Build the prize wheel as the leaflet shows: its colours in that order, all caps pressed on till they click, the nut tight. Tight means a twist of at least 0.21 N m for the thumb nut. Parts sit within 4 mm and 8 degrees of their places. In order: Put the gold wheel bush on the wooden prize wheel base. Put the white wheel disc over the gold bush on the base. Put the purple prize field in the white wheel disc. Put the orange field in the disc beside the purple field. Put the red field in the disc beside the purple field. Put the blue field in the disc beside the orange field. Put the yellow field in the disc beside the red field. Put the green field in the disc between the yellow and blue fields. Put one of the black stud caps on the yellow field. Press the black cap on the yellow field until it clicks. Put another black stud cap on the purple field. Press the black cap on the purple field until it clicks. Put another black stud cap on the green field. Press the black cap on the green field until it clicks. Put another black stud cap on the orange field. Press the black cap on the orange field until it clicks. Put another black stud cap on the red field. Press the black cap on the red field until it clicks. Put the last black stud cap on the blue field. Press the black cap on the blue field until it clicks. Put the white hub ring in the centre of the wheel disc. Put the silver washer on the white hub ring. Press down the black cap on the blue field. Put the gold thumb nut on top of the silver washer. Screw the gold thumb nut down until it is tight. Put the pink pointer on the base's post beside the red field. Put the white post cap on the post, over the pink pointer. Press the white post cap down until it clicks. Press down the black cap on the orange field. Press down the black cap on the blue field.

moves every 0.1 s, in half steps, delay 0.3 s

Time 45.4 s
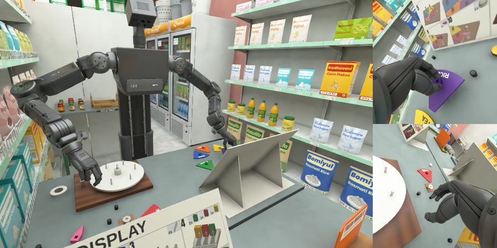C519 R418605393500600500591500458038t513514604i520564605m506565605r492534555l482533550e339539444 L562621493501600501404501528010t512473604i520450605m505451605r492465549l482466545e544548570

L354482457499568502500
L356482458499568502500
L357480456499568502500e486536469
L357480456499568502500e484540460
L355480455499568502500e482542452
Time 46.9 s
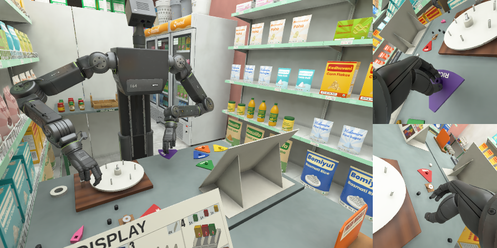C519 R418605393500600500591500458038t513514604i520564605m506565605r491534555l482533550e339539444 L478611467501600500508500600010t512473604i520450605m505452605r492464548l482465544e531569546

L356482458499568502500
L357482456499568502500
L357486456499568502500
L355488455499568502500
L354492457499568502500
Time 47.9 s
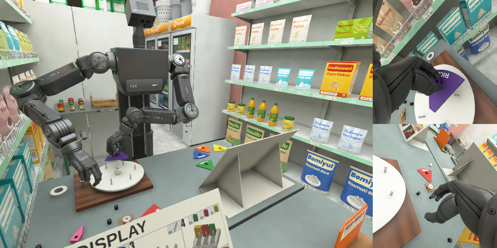C519 R417605393500600500591500458038t513514604i520564605m506565605r492534555l482533550e339539444 L418606447501600501588499548010t512473604i520450605m505452605r492464548l482465544e504569498

hold
hold
hold
hold
hold
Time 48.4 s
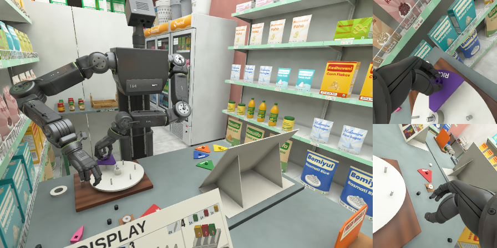C519 R417605393500600500591500458038t513514604i520564605m506565605r491534555l482533550e339539444 L409610444500600500594500535010t512473604i520450605m505452605r492464548l482465544e494566490

hold
L501498505
R502498504
hold
hold
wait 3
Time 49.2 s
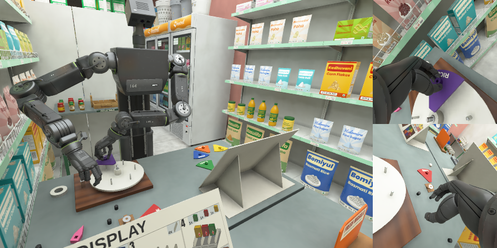C519 R418605393500600500591500458038t513514604i520564605m506565605r491534555l482533550e339539444 L409610445500600500594500535010t512473604i520450605m505452605r492464548l482465544e494566491

hold
L504506500499504502500
L506512497500506504500
L506518497
L505520499
L503520502
L501520503
L500528504
L501536503
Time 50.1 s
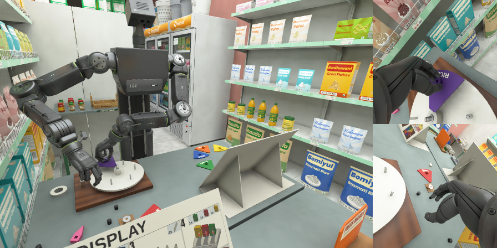C519 R418605393500600500591500458038t513514604i520564605m506565605r491534555l482533550e339539444 L409613444498600500595501532010t512473604i520450605m505452605r492464548l482465544e494566491

L501532503
L501524503
hold
hold
L501500503
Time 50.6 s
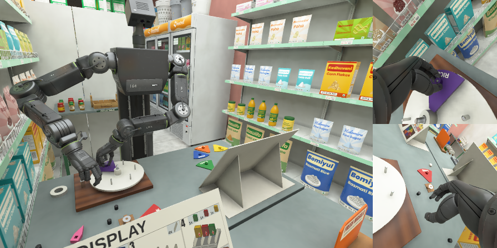C519 R418605393500600500591500458038t513514604i520564605m506565605r491534555l482533550e339539444 L409619444498600501595502532010t512473604i520450605m505452605r492464548l482465544e493567492

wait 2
Lt501497499i500502499m500502499
L501496503t499500500i500501500m500501500
L501492503t500501500i500499500m500499500
L501486503t500501500i500498500m500498500
L501476503t500502500i500497500m500497500
L501468503t500503500i500497500m500497500
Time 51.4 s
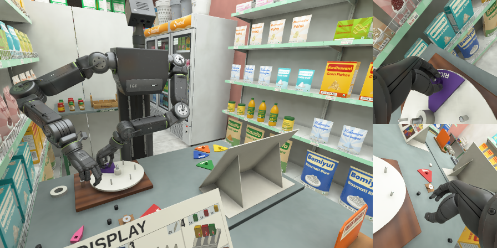C519 R418605393500600500591500458038t513514604i520564605m506565605r491534555l482533550e339539444 L409621444498600500595502532011t512474604i520450605m505452605r492464548l482465544e493568493

L501472503t500507500i500492500m500491500r500501502l500500501
Lt500504500r500501504l500500502
Ll500502504
Lr500500503l500501503
Lm500499500
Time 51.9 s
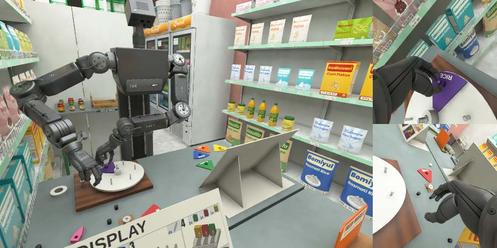C519 R418605393500600500591500458038t513514604i520564605m506565605r492534555l482533550e339539444 L409616444498600500595502532019t512478604i520445606m505447605r492464549l482465544e494567492

Lr500500502l500500501
R500492504 L501494503l500500501
R500480504e500484500 L501482503e500480496
R501462503e500466500 L502462501r500501502l501501502e500462496
R501444503e500450500 L501444503e500446496
R501434503e498440499 L502434504e502440497
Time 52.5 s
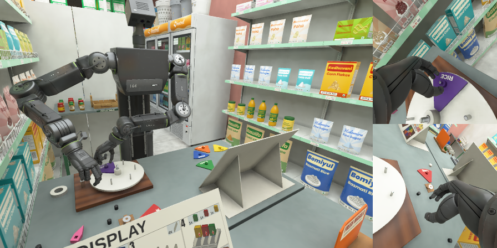C519 R418604393500600500591500458038t513514604i520564605m506565605r491534555l482533550e339539444 L409615444498600500595502532027t512480604i520440606m505440605r492465554l482466548e494567492

R501432503e498438499 L502434504e502440497
R501438503e500442500 L501440503e499442497
R501452503e503452502 L501452503e496446500
Re503468502 Le495460501
hold
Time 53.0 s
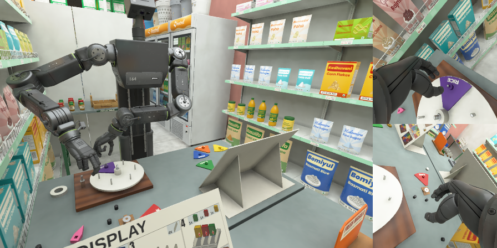C519 R418593393500600500591500458038t513514604i520564605m506565605r491534555l482533550e339530444 L409604444498600500595502532027t512480604i520440606m505440605r492466556l482468550e494557491

hold
hold
R502496504
hold
hold
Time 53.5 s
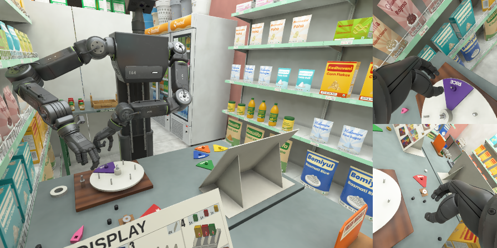C519 R417588393500600500591500458038t513514604i520564605m506565605r491534555l482533550e339523445 L409599444498600500595502532027t512480604i520440606m505440605r492466556l482468550e494550491

L527502521500504500500t500504500i500497500m500496500
L556508539
L588516560500508500500m500497500
L608520572500508500500
L618522580500510500500
L621522582500510500500
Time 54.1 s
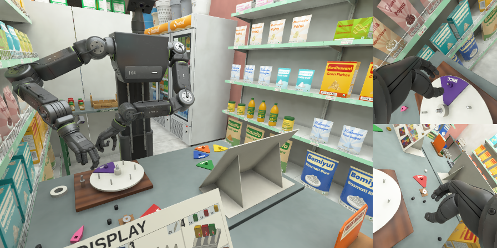C519 R417588393500600500591500458038t513514604i520564605m506565605r492534555l482533550e339523445 L414600447498600500595502531033t512483604i520438606m506437605r492466556l482468550e498551493

L621522582501510498500
L621522582501510498500
L623522583501510498500
L623524583501510498500
L625524584501510498500
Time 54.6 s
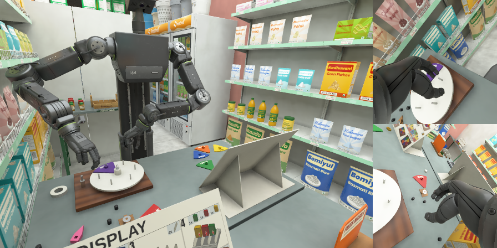C519 R418588393500600500591500458038t513514604i520564605m506565605r491534555l482533550e339523445 L436604461498600499597502525034t512484604i520437606m506437605r492466556l482468550e520551507

L625524584501510498500
L623522583500510500500
L623522583500508500500
L623524583500508500500
L623524583501508498500
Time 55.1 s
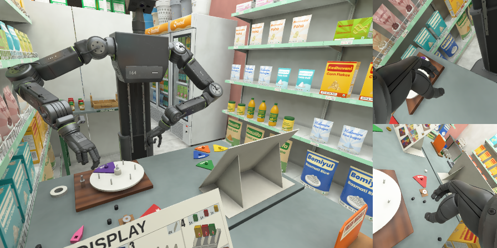C519 R418588393500600500591500458038t513514604i520564605m506565605r492534555l482533550e339523445 L463610479499600499598501518034t512484604i520437606m506437605r492466556l482468550e539544524

L623524583501510498500
L621522582501510498500
R499498502 L622522580501510498500
L622522580501510498500
L621524582500510500500
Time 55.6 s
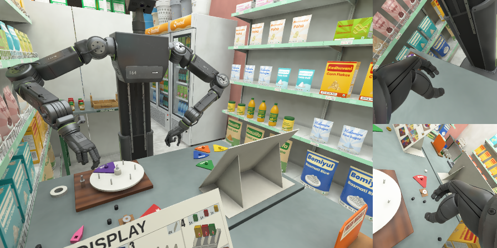C519 R418588393500600500591500458038t513514604i520564605m506565605r491534555l482533550e339523445 L485614494499600499599501512034t512484604i520437606m506437605r492466556l482468550e551532541

L621524582500510500500
L622522580500508500500e507462543
L619522581501508498500
L608520572499508497500
L588516560499508497500
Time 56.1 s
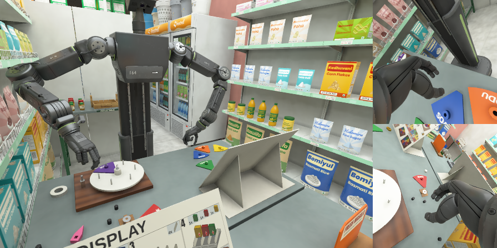C519 R418588393500600500591500458038t513514604i520564605m506565605r491534555l482533550e339523445 L512619512499600500600501505034t512484604i520437606m506437605r492466556l482468550e555522555

L557510540
hold
hold
hold
hold
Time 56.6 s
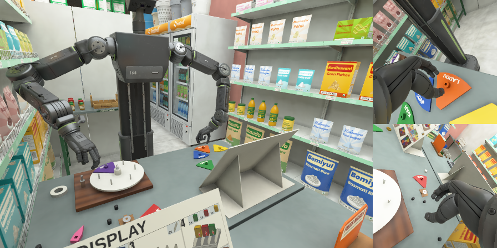C519 R418588393500600500591500458038t513514604i520564605m506565605r492534555l482533550e339523444 L530623523500600499600500500035t512484604i520437606m506437605r492466556l482468550e555517561

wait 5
L498500499
hold
hold
hold
L495514504t501497500i499504500m500503500
L494530506t501494500i499506500m500505500
L493538505i500506500m500505500
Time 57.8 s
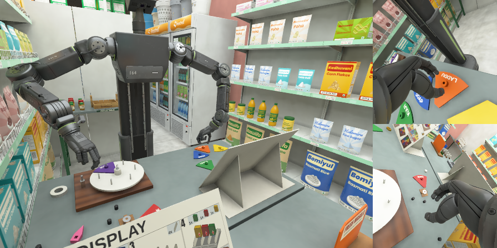C519 R418588393500600500591500458038t513514604i520564605m506565605r492534555l482533550e339523444 L532623524500600499600500500035t512484604i520437606m506437605r492466556l482468550e555517561

L496536502t500496500i500506500m500505500
L497528501t500496500i500506500m500505500
L499520502i500506500m500505500
L499512502500500500500t500496500i500506500m500505500
Lt500496500i500506500m500505500
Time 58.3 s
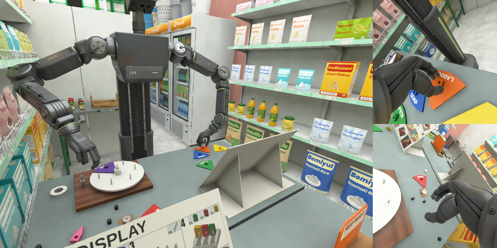C519 R418588393500600500591500458038t513514604i520564605m506565605r491534555l482533550e339523444 L531629524500600500600500500022t513478604i520445606m505443605r492466556l482468550e554521559

Lt500496500i500506500m500505500
Lt500501500i500503500m500505500
Li500501499m500505500
Lt500498500i500502499m500502500
Lt500491498i499505498m500501498r500500499l500500499
